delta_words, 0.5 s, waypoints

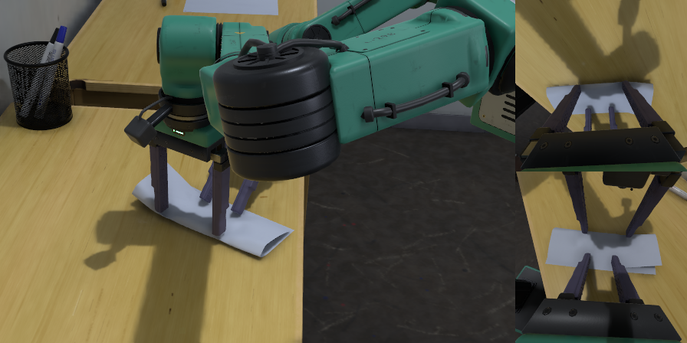R -28 557 846, -38 70 -60, -85 0 53, 40. L -69 548 796, -1 100 0, -85 -1 53, 80. Camera 572, 2 52 86, 100 -3 0

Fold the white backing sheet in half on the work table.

R down 3 away 1 tipaway 0 L left 37 down 11 away 23 tipaway 0
